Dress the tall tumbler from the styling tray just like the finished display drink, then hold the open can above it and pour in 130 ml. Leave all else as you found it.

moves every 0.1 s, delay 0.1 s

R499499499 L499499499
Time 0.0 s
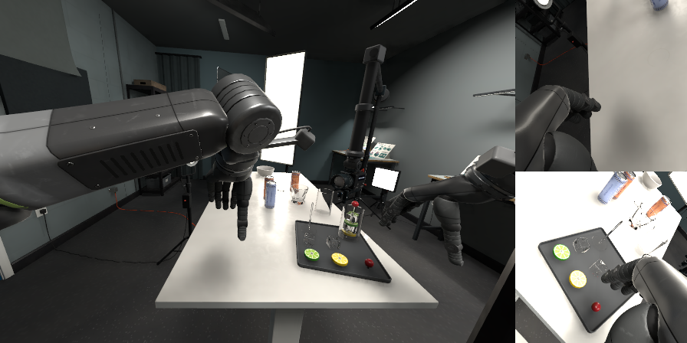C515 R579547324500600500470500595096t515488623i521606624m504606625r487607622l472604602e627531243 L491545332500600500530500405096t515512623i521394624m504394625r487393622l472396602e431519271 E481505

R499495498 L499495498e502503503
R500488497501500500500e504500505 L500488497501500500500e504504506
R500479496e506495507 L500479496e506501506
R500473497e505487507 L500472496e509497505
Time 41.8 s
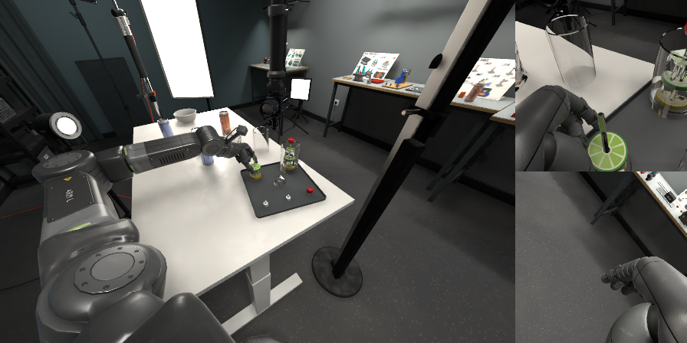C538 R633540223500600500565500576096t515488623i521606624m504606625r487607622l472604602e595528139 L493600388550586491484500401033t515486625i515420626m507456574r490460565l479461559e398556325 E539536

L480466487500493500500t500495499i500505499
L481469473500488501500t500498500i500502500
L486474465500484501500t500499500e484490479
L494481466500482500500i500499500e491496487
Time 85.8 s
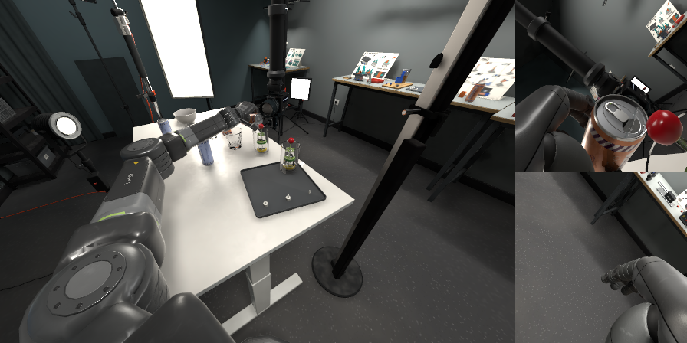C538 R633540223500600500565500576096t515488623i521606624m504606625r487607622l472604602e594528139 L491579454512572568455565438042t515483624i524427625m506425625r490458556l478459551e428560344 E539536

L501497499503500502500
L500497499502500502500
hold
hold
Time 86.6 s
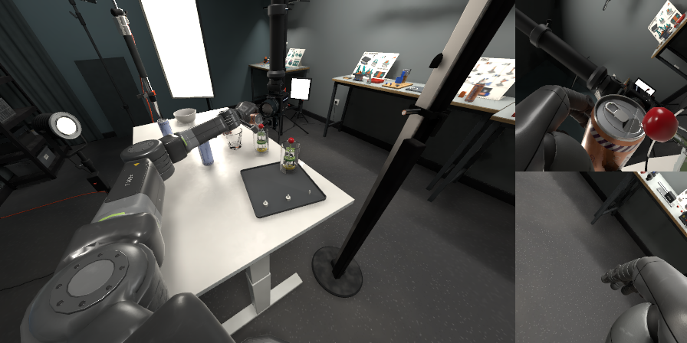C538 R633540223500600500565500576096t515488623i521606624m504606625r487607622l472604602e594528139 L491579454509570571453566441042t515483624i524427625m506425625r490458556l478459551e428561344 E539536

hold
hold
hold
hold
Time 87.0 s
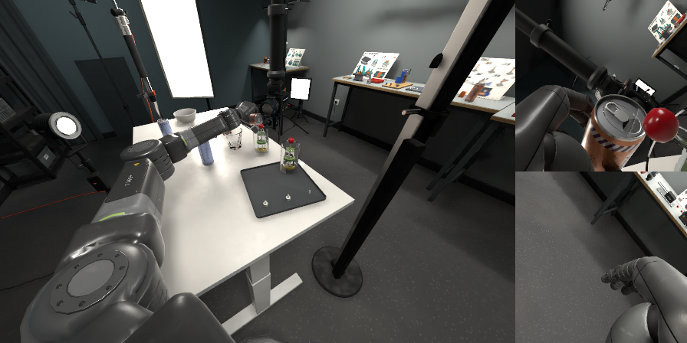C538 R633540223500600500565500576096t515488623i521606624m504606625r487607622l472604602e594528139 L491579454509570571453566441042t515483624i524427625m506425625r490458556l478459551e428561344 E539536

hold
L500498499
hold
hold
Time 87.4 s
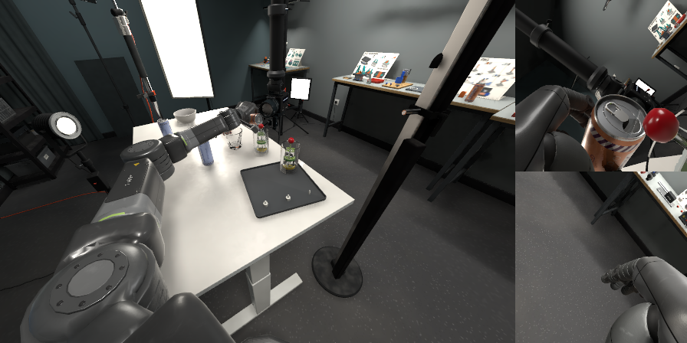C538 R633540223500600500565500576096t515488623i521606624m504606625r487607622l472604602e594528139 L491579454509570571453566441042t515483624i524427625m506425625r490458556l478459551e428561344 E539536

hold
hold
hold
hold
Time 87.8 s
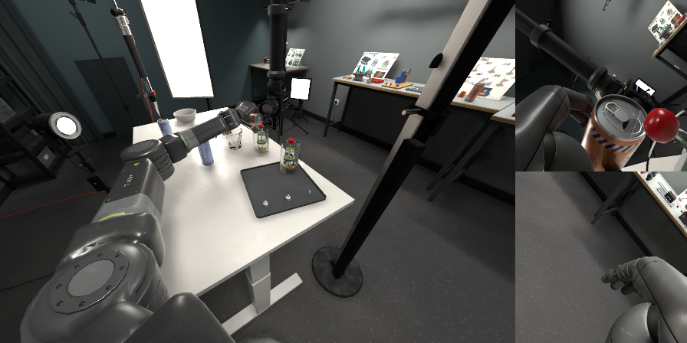C538 R633540223500600500565500576096t515488623i521606624m504606625r487607622l472604602e594528139 L491579454509570571453566441042t515483624i524427625m506425625r490458556l478459551e428561344 E539536

hold
hold
hold
hold
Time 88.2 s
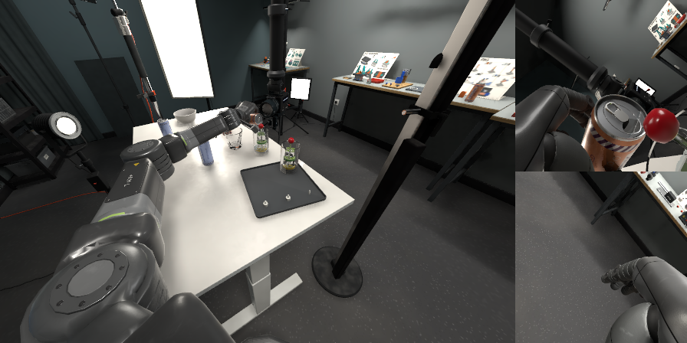C538 R633540223500600500565500576096t515488623i521606624m504606625r487607622l472604602e594528139 L491579454509570571453566441042t515483624i524427625m506425625r490458556l478459551e428561344 E539536

hold
hold
hold
hold
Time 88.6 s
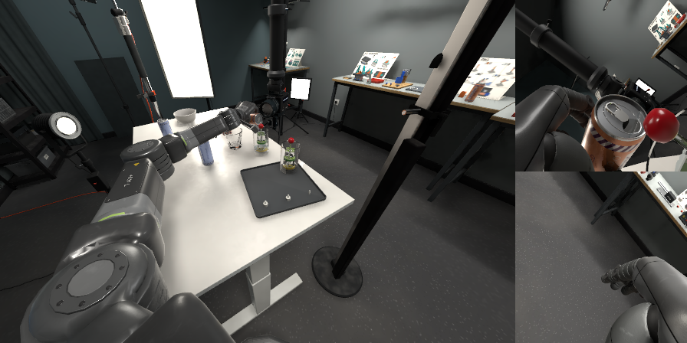C538 R633540223500600500565500576096t515488623i521606624m504606625r487607622l472604602e594528139 L491579454509570571453566441042t515483624i524427625m506425625r490458556l478459551e428561344 E539536

hold
hold
hold
hold
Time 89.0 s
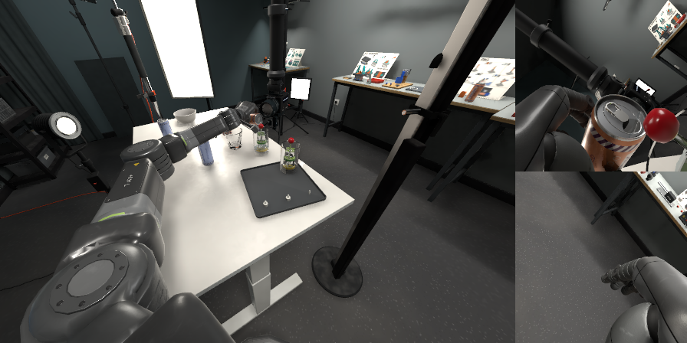C538 R633540223500600500565500576096t515488623i521606624m504606625r487607622l472604602e594528139 L491579454509570571453566441042t515483624i524427625m506425625r490458556l478459551e428561344 E539536

hold
hold
hold
hold
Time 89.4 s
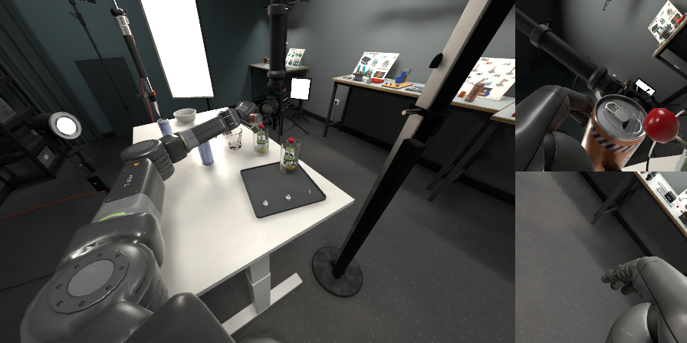C538 R633540223500600500565500576096t515488623i521606624m504606625r487607622l472604602e594528139 L491579454509570571453566441042t515483624i524427625m506425625r490458556l478459551e428561344 E539536

hold
hold
hold
hold
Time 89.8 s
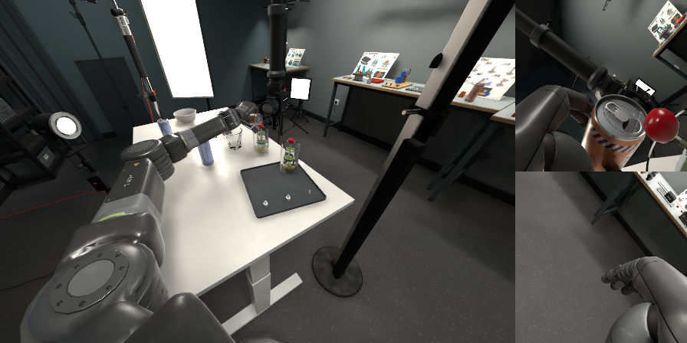C538 R633540223500600500565500576096t515488623i521606624m504606625r487607622l472604602e594528139 L491579454509570571453566441042t515483624i524427625m506425625r490458556l478459551e428561344 E539536

hold
hold
hold
hold
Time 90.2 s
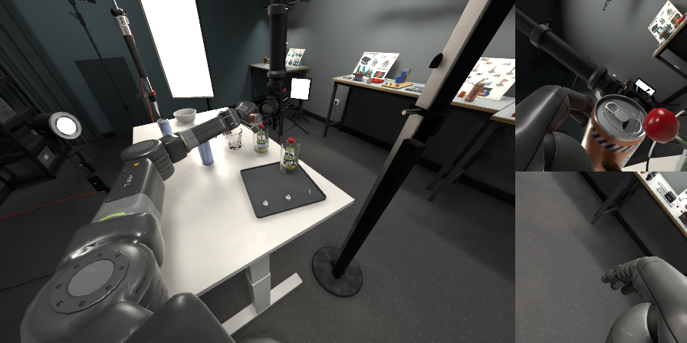C538 R633540223500600500565500576096t515488623i521606624m504606625r487607622l472604602e594528139 L491579454509570571453566441042t515483624i524427625m506425625r490458556l478459551e428561344 E539536

hold
hold
hold
hold
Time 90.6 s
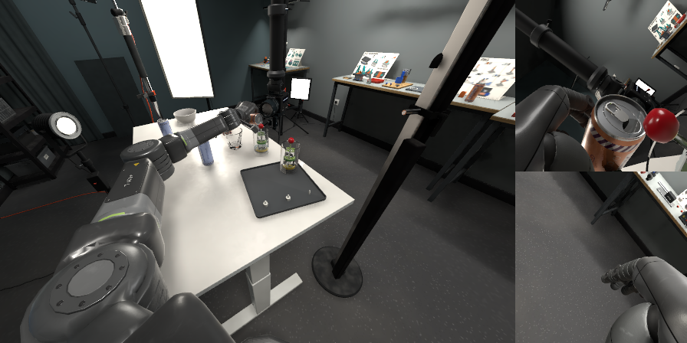C538 R633540223500600500565500576096t515488623i521606624m504606625r487607622l472604602e594528139 L491579454509570571453566441042t515483624i524427625m506425625r490458556l478459551e428561344 E539536

hold
hold
hold
hold
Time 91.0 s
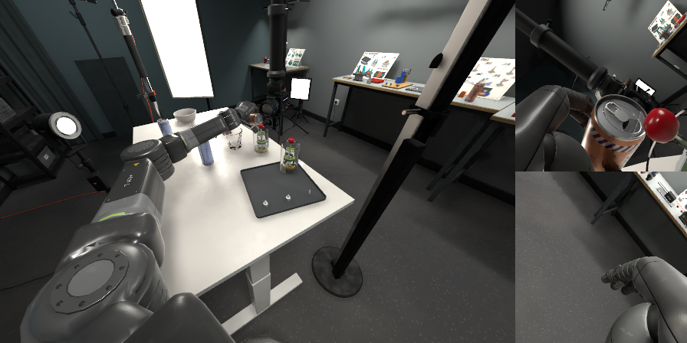C538 R633540223500600500565500576096t515488623i521606624m504606625r487607622l472604602e594528139 L491579454509570571453566441042t515483624i524427625m506425625r490458556l478459551e428561344 E539536

Lt502474494i498512498
hold
hold
hold
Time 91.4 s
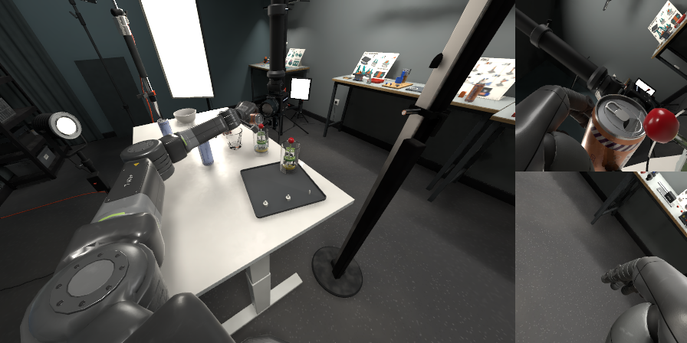C538 R633540223500600500565500576096t515488623i521606624m504606625r487607622l472604602e594528139 L491579454509570571453566441042t516483624i524427625m506425625r490458556l478459551e428561344 E539536

hold
hold
hold
hold
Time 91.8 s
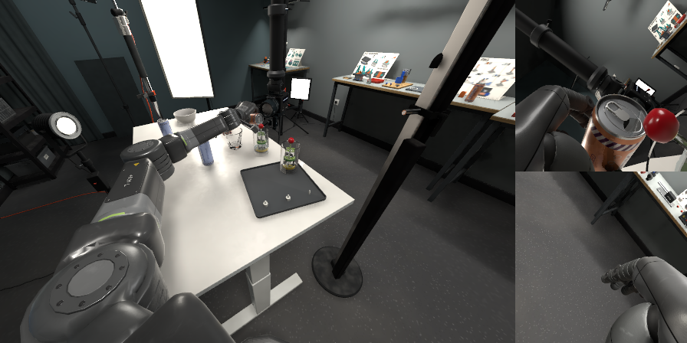C538 R633540223500600500565500576096t515488623i521606624m504606625r487607622l472604602e594528139 L491579454509570571453566441042t516483624i524427625m506425625r490458556l478459551e428561344 E539536

hold
hold
hold
hold
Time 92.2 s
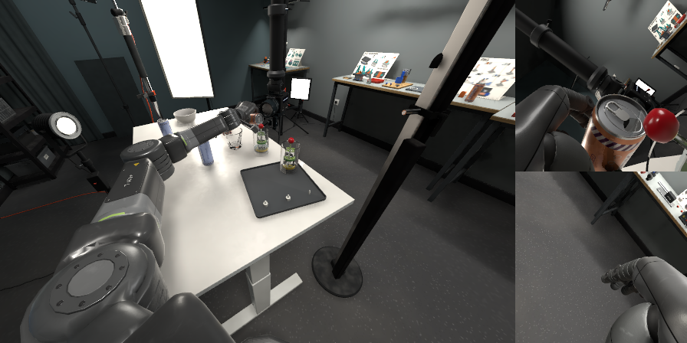C538 R633540223500600500565500576096t515488623i521606624m504606625r487607622l472604602e594528139 L491579454509570571453566441042t516483624i524427625m506425625r490458556l478459551e428561344 E539536

hold
hold
hold
hold
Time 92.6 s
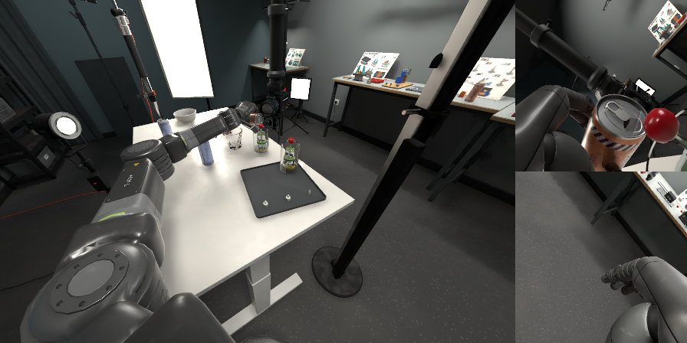C538 R633540223500600500565500576096t515488623i521606624m504606625r487607622l472604602e594528139 L491579454509570571453566441042t516483624i524427625m506425625r490458556l478459551e428561344 E539536

hold
hold
hold
hold
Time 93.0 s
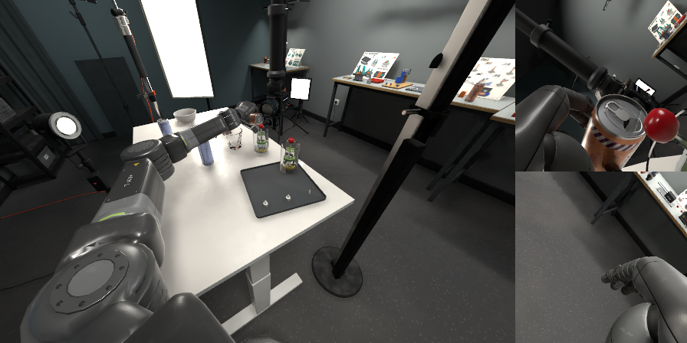C538 R633540223500600500565500576096t515488623i521606624m504606625r487607622l472604602e594528139 L491579454509570571453566441042t516483624i524427625m506425625r490458556l478459551e428561344 E539536

hold
hold
hold
hold
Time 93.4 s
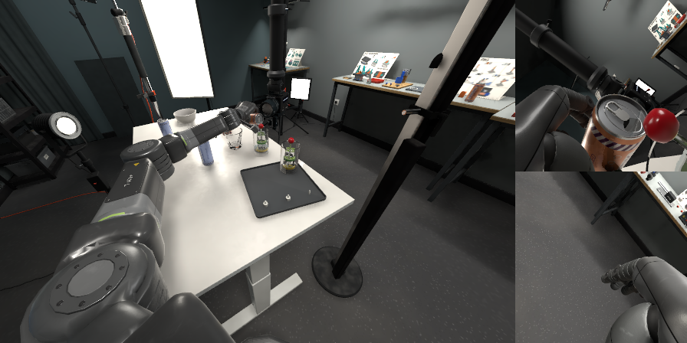C538 R633540223500600500565500576096t515488623i521606624m504606625r487607622l472604602e594528139 L491579454509570571453566441042t516483624i524427625m506425625r490458556l478459551e428561344 E539536

hold
Lt500474493i499512497m499513496
hold
hold
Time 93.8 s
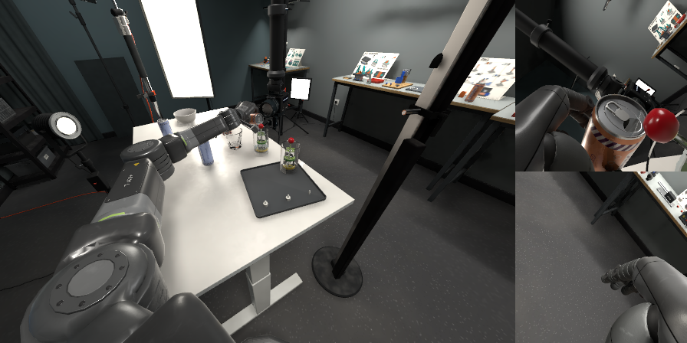C538 R633540223500600500565500576096t515488623i521606624m504606625r487607622l472604602e594528139 L491579454509570571453566441042t515483624i524427625m506425625r490458556l478459551e428561344 E539536

hold
hold
hold
hold
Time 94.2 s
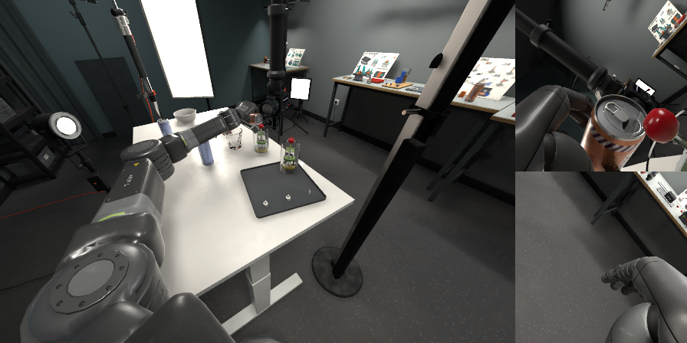C538 R633540223500600500565500576096t515488623i521606624m504606625r487607622l472604602e594528139 L491579454509570571453566441042t515483624i524427625m506425625r490458556l478459551e428561344 E539536

hold
hold
hold
hold
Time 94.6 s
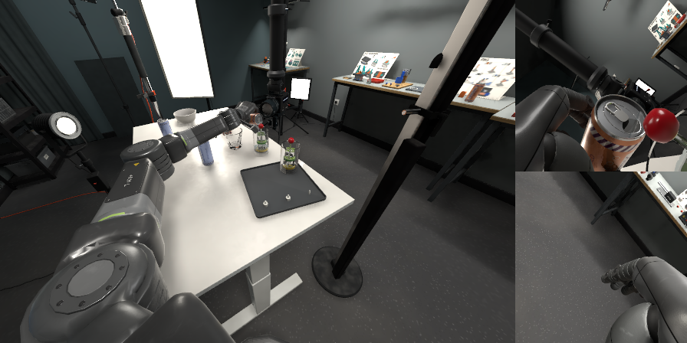C538 R633540223500600500565500576096t515488623i521606624m504606625r487607622l472604602e594528139 L491579454509570571453566441042t515483624i524427625m506425625r490458556l478459551e428561344 E539536

hold
hold
hold
hold
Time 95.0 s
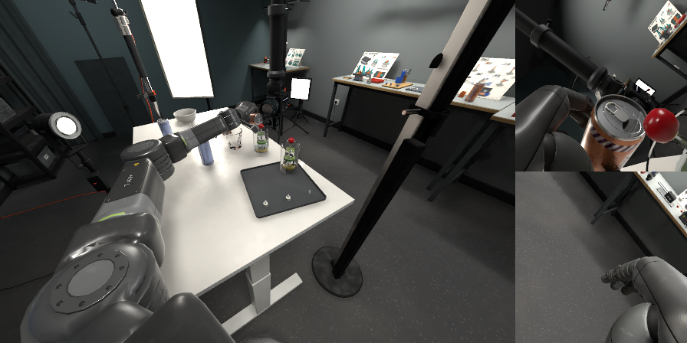C538 R633540223500600500565500576096t515488623i521606624m504606625r487607622l472604602e594528139 L491579454509570571453566441042t515483624i524427625m506425625r490458556l478459551e428561344 E539536

hold
hold
hold
hold
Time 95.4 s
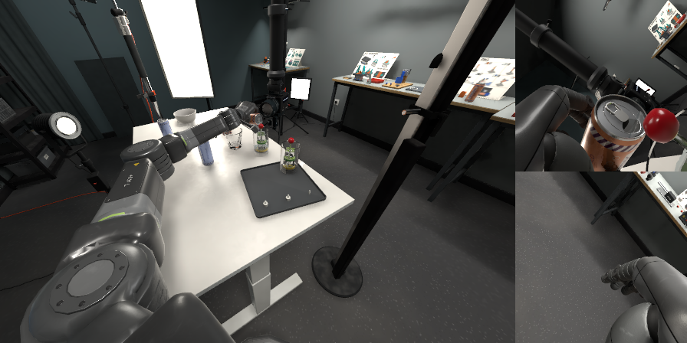C538 R633540223500600500565500576096t515488623i521606624m504606625r487607622l472604602e594528139 L491579454509570571453566441042t515483624i524427625m506425625r490458556l478459551e428561344 E539536

hold
hold
hold
hold
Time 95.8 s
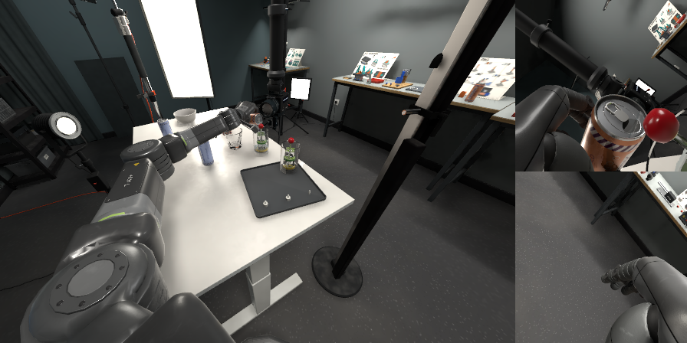C538 R633540223500600500565500576096t515488623i521606624m504606625r487607622l472604602e594528139 L491579454509570571453566441042t515483624i524427625m506425625r490458556l478459551e428561344 E539536

hold
hold
Lt502474494
hold
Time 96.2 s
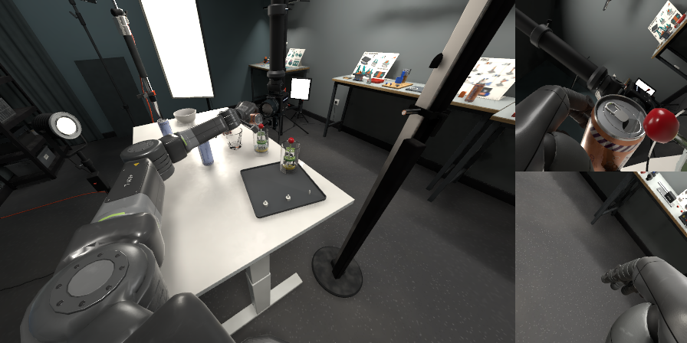C538 R633540223500600500565500576096t515488623i521606624m504606625r487607622l472604602e594528139 L491579454509570571453566441042t515483624i524427625m506425625r490458556l478459551e428561344 E539536

hold
hold
hold
hold
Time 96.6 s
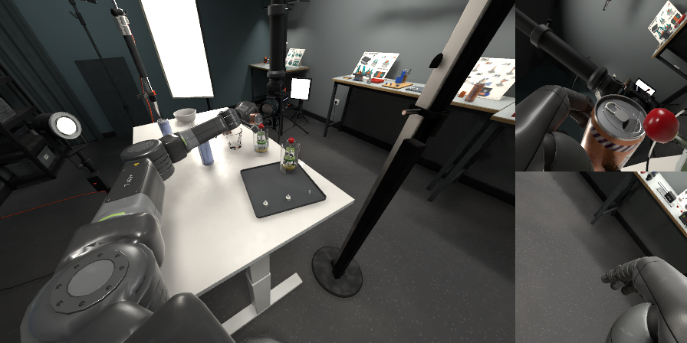C538 R633540223500600500565500576096t515488623i521606624m504606625r487607622l472604602e594528139 L491579454509570571453566441042t515483624i524427625m506425625r490458556l478459551e428561344 E539536

hold
hold
hold
hold
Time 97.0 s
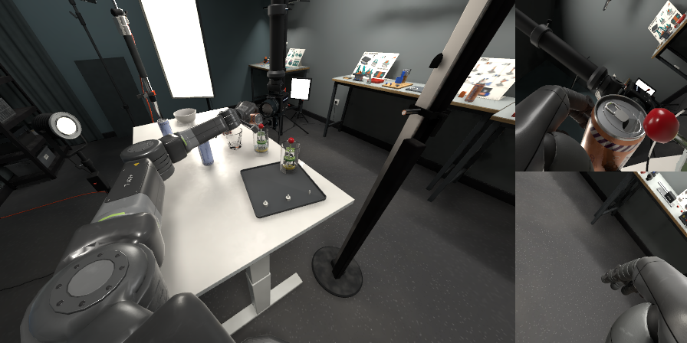C538 R633540223500600500565500576096t515488623i521606624m504606625r487607622l472604602e594528139 L491579454509570571453566441042t515483624i524427625m506425625r490458556l478459551e428561344 E539536

hold
hold
hold
hold
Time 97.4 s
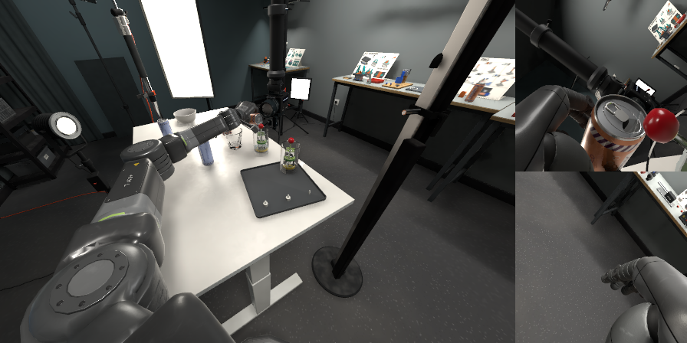C538 R633540223500600500565500576096t515488623i521606624m504606625r487607622l472604602e594528139 L491579454509570571453566441042t515483624i524427625m506425625r490458556l478459551e428561344 E539536

hold
hold
hold
hold
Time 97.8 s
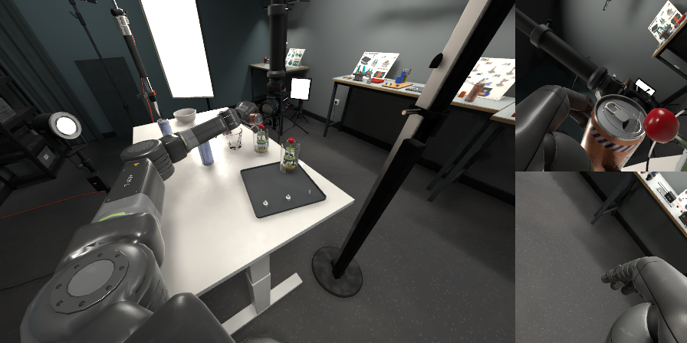C538 R633540223500600500565500576096t515488623i521606624m504606625r487607622l472604602e594528139 L491579454509570571453566441042t515483624i524427625m506425625r490458556l478459551e428561344 E539536

hold
hold
hold
hold
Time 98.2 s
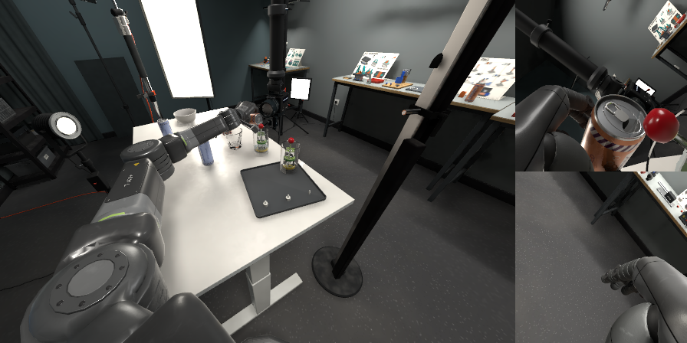C538 R633540223500600500565500576096t515488623i521606624m504606625r487607622l472604602e594528139 L491579454509570571453566441042t515483624i524427625m506425625r490458556l478459551e428561344 E539536

hold
hold
hold
hold
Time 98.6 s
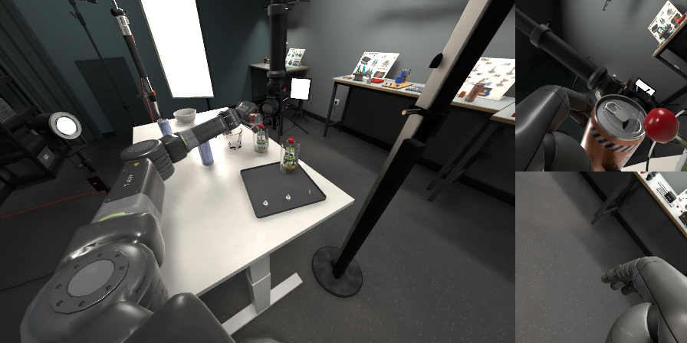C538 R633540223500600500565500576096t515488623i521606624m504606625r487607622l472604602e594528139 L491579454509570571453566441042t515483624i524427625m506425625r490458556l478459551e428561344 E539536

hold
hold
hold
hold
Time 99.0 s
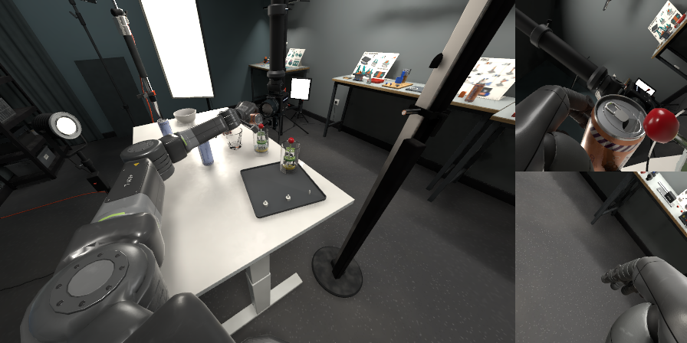C538 R633540223500600500565500576096t515488623i521606624m504606625r487607622l472604602e594528139 L491579454509570571453566441042t515483624i524427625m506425625r490458556l478459551e428561344 E539536

hold
hold
hold
hold
